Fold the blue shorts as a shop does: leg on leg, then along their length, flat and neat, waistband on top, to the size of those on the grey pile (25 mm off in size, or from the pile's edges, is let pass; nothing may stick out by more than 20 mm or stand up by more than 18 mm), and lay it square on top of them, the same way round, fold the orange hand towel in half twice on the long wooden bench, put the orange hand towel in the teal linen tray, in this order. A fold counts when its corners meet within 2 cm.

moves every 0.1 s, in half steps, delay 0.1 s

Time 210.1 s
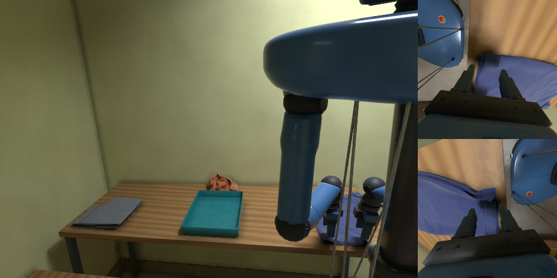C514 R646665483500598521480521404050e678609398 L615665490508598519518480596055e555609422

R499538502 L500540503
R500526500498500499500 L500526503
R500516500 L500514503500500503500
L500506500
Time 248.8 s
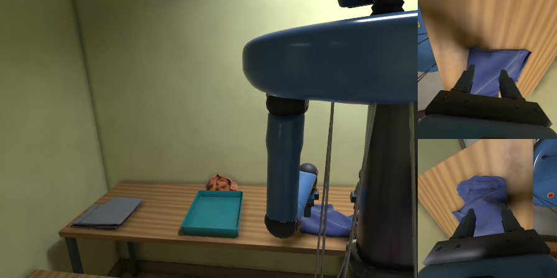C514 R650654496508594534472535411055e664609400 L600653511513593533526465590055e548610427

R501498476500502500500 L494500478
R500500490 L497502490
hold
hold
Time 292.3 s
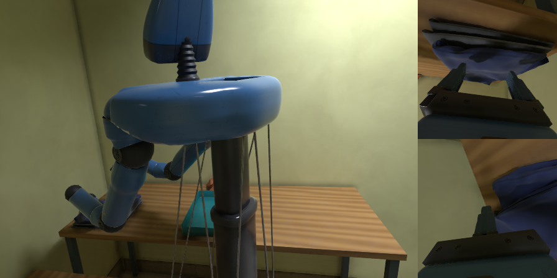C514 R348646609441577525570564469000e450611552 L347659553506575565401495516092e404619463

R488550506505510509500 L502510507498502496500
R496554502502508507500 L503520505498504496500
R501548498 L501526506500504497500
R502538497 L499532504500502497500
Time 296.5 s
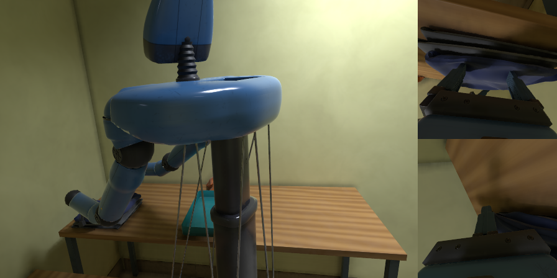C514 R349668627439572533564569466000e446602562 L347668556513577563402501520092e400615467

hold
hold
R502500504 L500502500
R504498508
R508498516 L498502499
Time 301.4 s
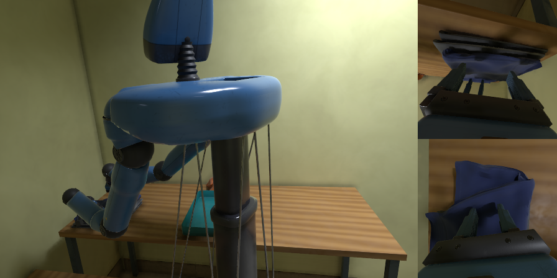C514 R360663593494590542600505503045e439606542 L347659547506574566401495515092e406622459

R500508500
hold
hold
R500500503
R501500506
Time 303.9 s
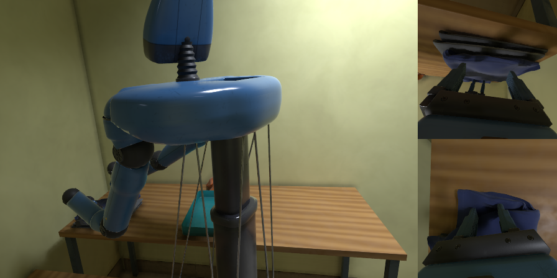C514 R360666611494589545600505503045e434595551 L347659547506574566401495515092e406622459

hold
hold
R502494501499500502500
R503484502498500503500
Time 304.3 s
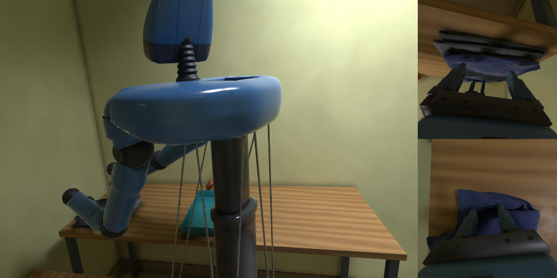C514 R360666611494589545600505503045e434595551 L347659547506574567401495515092e406622459

R508472506498498506500
R512460507497496508500
R518452506497496508500
R523448506494496511500
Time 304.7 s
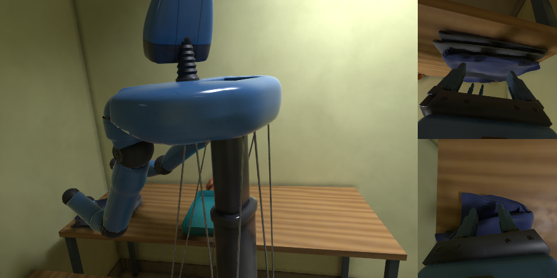C514 R362661612490590543600509505045e439601551 L347660547506574567401495515092e406622459

R527450501491500518500
R532452498487504523500
R538454497484506523500
R541456496484508523500
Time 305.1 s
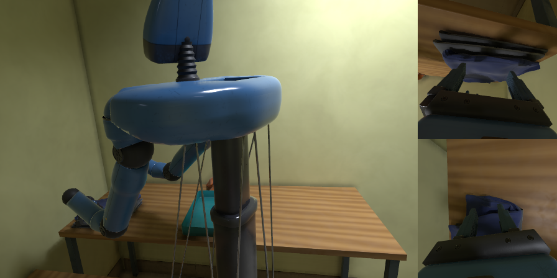C514 R367649612478590537598522504045e449610551 L347659547507574567401495515092e406622459

R542460495486508522500
R542464492486506522500
R540470491485506519500
R535476492488504516500
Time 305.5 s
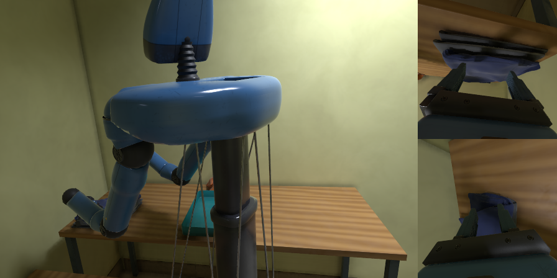C514 R377640611464589529592538496045e458617551 L347659547507574567401495515092e406622459

R525484494493502512500
R517494495495502506500
R508498496
hold
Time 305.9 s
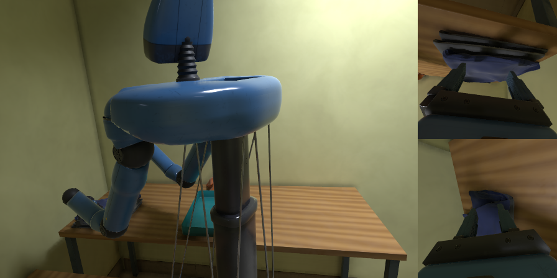C514 R383637609457587524588546491045e464621550 L347659547506574567401495515092e406622459

hold
L500498500500496500460
L500498500500492497460
L500498500498488493460
L498498499496482489500
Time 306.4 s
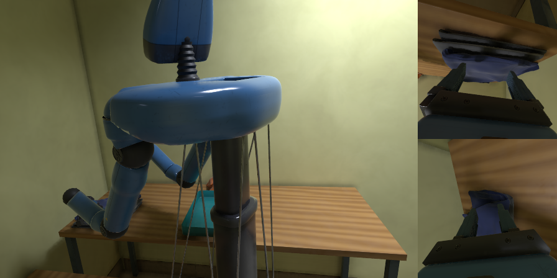C514 R383637609457587524588546491045e464621550 L347659547505574567401496512092e407623459

L498498499493478487460
L500498500493474487472
L499496502494474485500
L498498499494474485500
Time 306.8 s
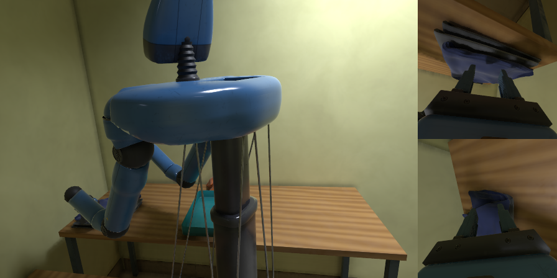C514 R383637609457587524588546491045e464621550 L347659547502577564400504499053e407623459

L498498499491472485500
L500498500492472484500
L499496502494474485500
L500498500493474487500
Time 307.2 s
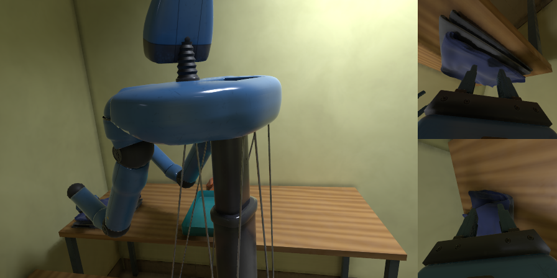C514 R383637609457587524588546491045e464621550 L347659547498580560404515477045e408622460

L500498500493474487500
L500498500492474484500
L502500501492474484500
L500500503494472485500
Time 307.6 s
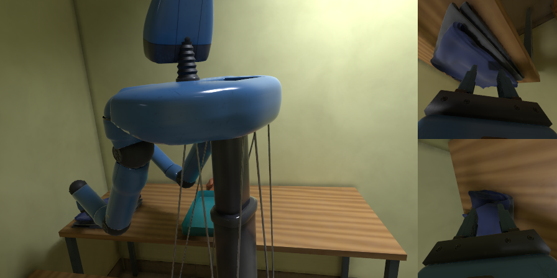C514 R383637609457587524588546491045e464621550 L346658547496584554414525455045e407621462

L500500503494472485500
L500500500491474485500
L500500500491474485500
L500500503494474485500
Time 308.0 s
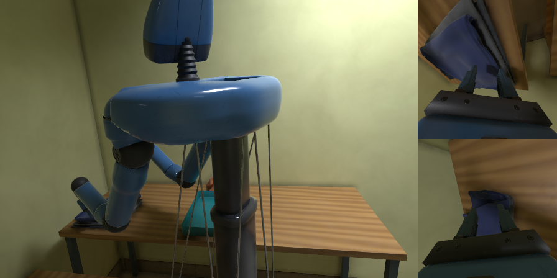C514 R383637609457587524588546491045e464621550 L346659547495587548429531437045e406620465

L500500503494474485500
L500500503494474485500
L502498504494472485500
L502498504491472485500
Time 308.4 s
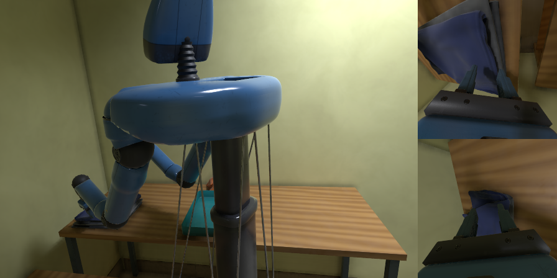C514 R383637609457587524588546491045e464621550 L346659548496590543447535423045e405618467

L500500503491474485500
L500502503494474485500
L502504504494476485500
L502510507494480488500
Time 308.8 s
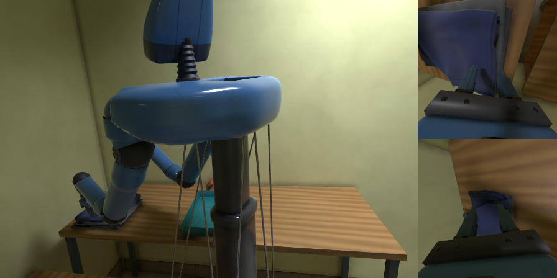C514 R383637609457587524588546491045e464621550 L347659549498593538466535413045e403615471

L501520508497488495500
L502532507
L502526504
L502516501
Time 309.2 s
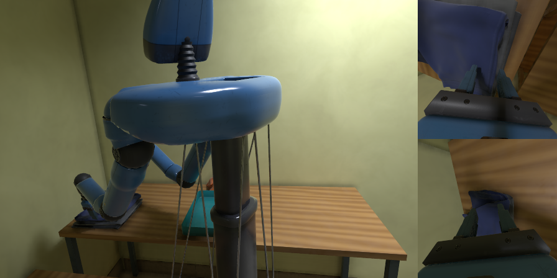C514 R383637609457587524588546491045e464621550 L347663551500594534479533408045e402613473

hold
hold
hold
L500506500
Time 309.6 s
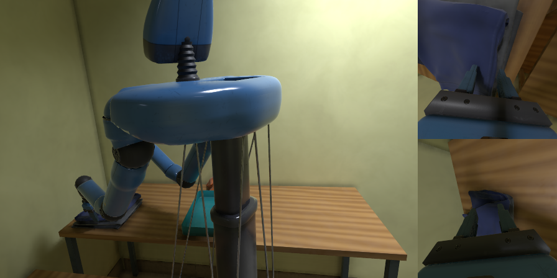C514 R383637609457587524588546491045e464621550 L347666551500594534479534408045e402613473

L500512500501500498500
L500514500
L500514500
hold
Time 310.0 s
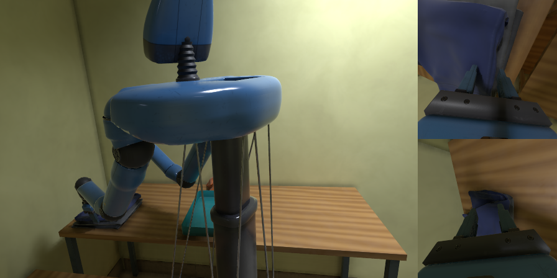C514 R383637609457587524588546491045e464621550 L347668551500594535479534408045e402613473

hold
hold
L502502501500500500486
L500502503
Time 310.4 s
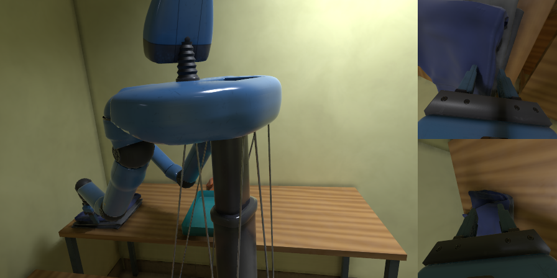C514 R383637609457587524588546491045e464621550 L347669551500594535479534408045e402613473

L499502504
L502502504
hold
L500500503
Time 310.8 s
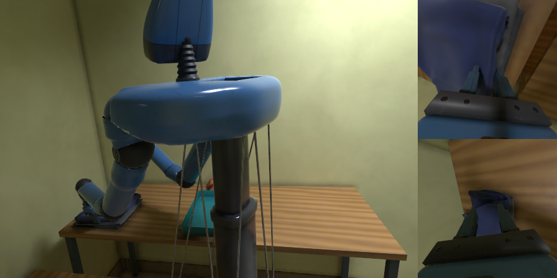C514 R383637609457587524588546491045e464621550 L347669551500594535479534408032e402613473

hold
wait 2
L500500500
hold
hold
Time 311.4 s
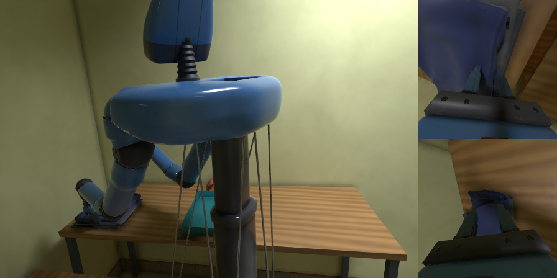C514 R383637609457587524588546491045e464621550 L347669552500594535479534408031e402613473

L500502503500500500490
L501502506500500500490
L499502507502500501490
L501504506
L502504504
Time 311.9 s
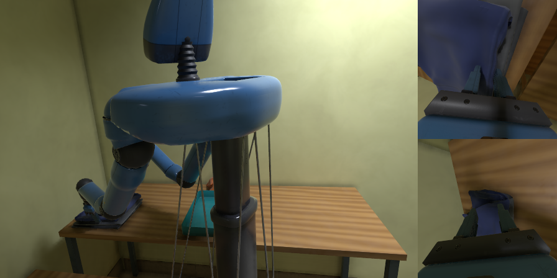C514 R383636609457587524588546491045e464621550 L347670553500594535479534408032e402612474

L500502503500500500494
hold
hold
hold
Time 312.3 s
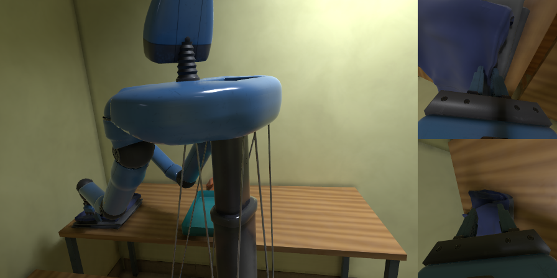C514 R383637609457587524588546491045e464621550 L347670553500594535479534408016e402612474

hold
hold
L502500501500500500492
L502502501500500500492
L502502504
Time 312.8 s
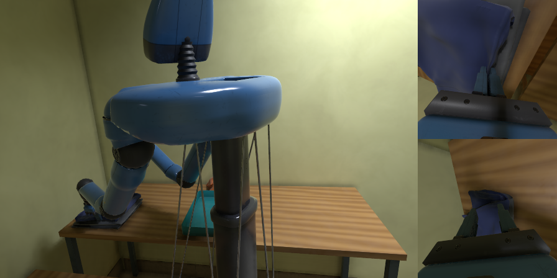C514 R383637609457587524588546491045e464621550 L347670553500594535479535408008e402612474

L502502507498500499500
hold
L502502504
hold
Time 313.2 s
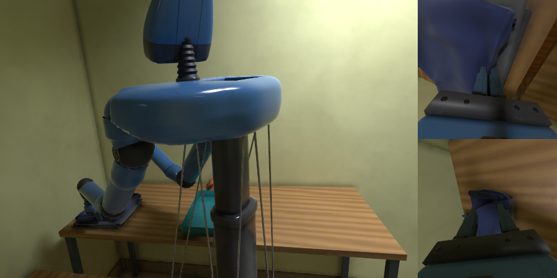C514 R383637609457587524588546491045e464621550 L348670554501594535479534408009e401611475

hold
hold
L502500501
L501498498
L501496496
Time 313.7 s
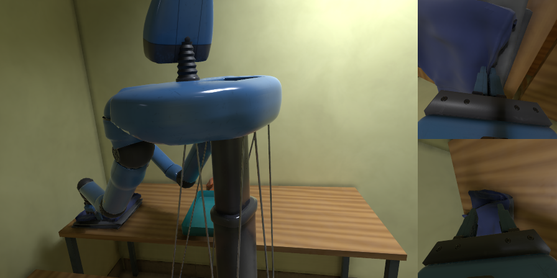C514 R383637609457587524588546491045e464621550 L348670554500594535479534408008e401611475

L501494493
L499494489
L498498486500500500495
L497498485
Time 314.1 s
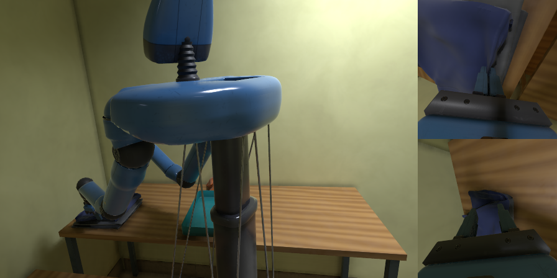C514 R383637609457587524588546491045e464621550 L348669552501594535479534408007e402612474

L495498486
L497500490
L501502493
hold
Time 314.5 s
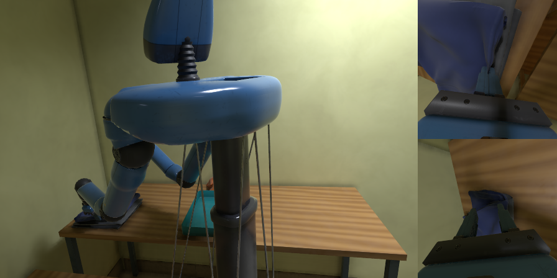C514 R383637609457587524588546491045e464621550 L347669550500594535479534408004e402614472

L500502497
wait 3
L500500497499500502530
L500496497
L499492494
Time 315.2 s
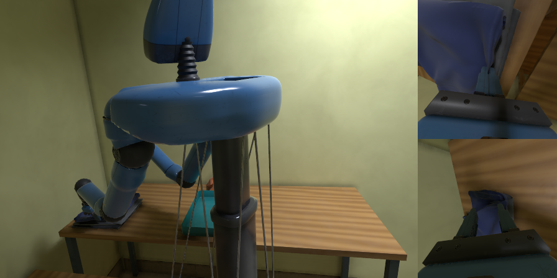C514 R383637609457587524588546491045e464621550 L347669550500594535479534408004e402614472

L497488495
L498490496
L498492499
L500496500
